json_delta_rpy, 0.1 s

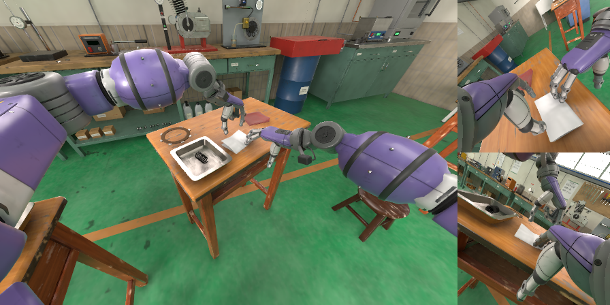R 625 116 743, 6 40 -91, 33 86 40, 96, tips 15 -12 123, 21 98 126, 4 106 125, -13 106 122. L 649 224 806, 1 -1 -100, -94 33 -2, 38, tips 17 -11 124, 21 -84 125, 6 -44 74, -10 -41 66. Head 25 42. Camera 219 36 1098, 68 32 -66, 43 -90 0

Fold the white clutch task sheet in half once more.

{"right": {"index": {"index_x": -0.3, "index_y": -3.2, "index_z": 0.2}}}
